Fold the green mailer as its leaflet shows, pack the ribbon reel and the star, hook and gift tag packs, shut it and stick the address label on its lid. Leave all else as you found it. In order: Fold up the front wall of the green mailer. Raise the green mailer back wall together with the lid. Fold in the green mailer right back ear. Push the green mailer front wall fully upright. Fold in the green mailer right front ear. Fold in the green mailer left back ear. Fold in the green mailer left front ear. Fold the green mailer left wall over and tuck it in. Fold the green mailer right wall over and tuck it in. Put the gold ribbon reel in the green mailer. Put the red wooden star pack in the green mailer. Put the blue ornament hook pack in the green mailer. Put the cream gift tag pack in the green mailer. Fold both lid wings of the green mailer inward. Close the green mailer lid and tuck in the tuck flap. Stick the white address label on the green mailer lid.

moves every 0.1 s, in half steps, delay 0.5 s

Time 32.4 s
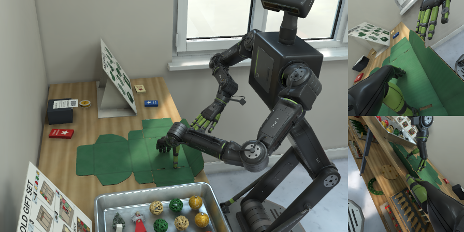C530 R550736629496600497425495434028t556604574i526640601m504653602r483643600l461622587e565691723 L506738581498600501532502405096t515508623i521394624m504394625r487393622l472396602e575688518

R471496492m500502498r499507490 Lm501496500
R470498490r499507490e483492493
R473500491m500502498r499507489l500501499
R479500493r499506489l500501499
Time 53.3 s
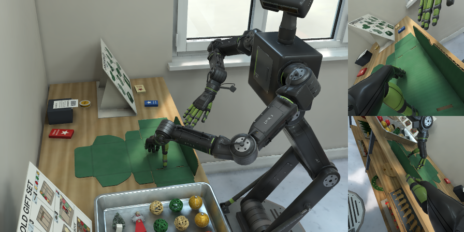C530 R543729640502600500430502428029t556604574i526641600m504654602r483642601l460623585e564676734 L495737581501600499538499407096t514509624i521394624m504397626r487393622l472396602e568686524

Lt499514493i500486492m500485492r500491495l500495497
Lt500520488i500479487m500482490r500488492l499491494
Lt502518486i500480485m500484488r500480486l498484486
Lt500511490i500487489l498484484
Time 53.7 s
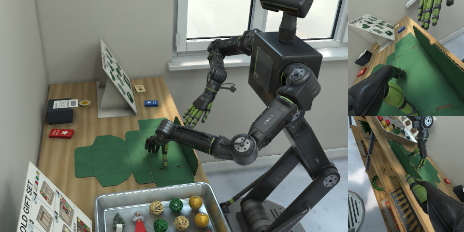C530 R543729640502600500430502428029t556604574i526641600m504654602r483642601l460623585e564676734 L495737581501600499538499407096t515512623i521394624m504397626r487393622l472396602e568686524

Lt500505494i500493492m500492492
Lt497501498i500497496m500495496r500496496
Lt499500499l499496495
R502496499501500497500 L503498501t500500499
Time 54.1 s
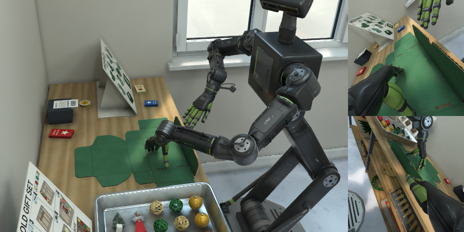C530 R543729640502600500430502428029t556604574i526641600m504654602r483642601l460623585e564676734 L495738580501600498538498407096t515529614i521381618m504380617r487383616l472390598e568686524

R500492500506500495500 L504498504500498500500l499497496
R500484500512498492500 L505498506500494500500
R497474499516496487500 L506498508500490500500
R495468498519496484500i501500500 L507498510501490502500
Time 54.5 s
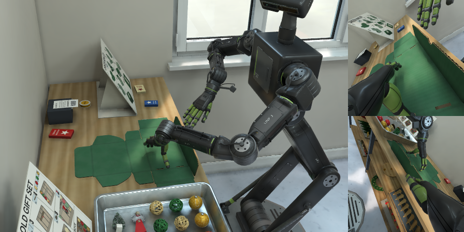C530 R543729640502600500430502428029t556604574i526641600m504654602r483642601l460623585e564676734 L495738580501600498538498407096t514536607i521370608m504370608r487370606l470378587e568686524

R495464498519496484500r500499500 L509500509501490502500
R489456505519494484500 L511500508500488500500
R479444517520492486500i500500499 L509498509500488500500
R470440529516490487500r499505494 L508498512501490502500
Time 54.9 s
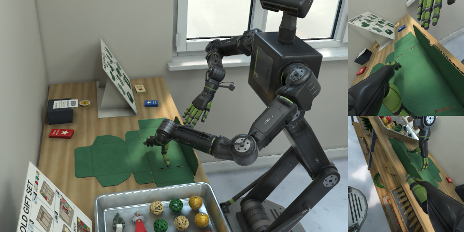C530 R543727640507600506431509428029t556604574i526641600m504654602r483642601l460623585e562676732 L496738581502600498541498409096t515536606i521370607m504370608r487369605l470377586e568686524

R464446536512490487500 L508498512501490502500
R457462544504492491500i500504496 L508498512500488500500
R452478551494492496500i500506493r500504495 L508498512500488500500
R447488556489494501500 L510498511500490500500
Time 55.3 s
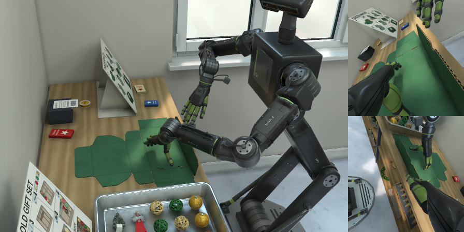C530 R541718642519596521436528428028t556604574i527640602m504654602r483639604l460623585e552674726 L497738584501600499548498412096t515536606i521370607m504370608r487369605l470377586e570687523

R446494558487494502500 L510498511501490502500
R444498557487494502500i500500499 L507498510501490502500
R440500555487494502500 L507500510500490500500
R436502546486494503500i500500499 L507500510500488500500
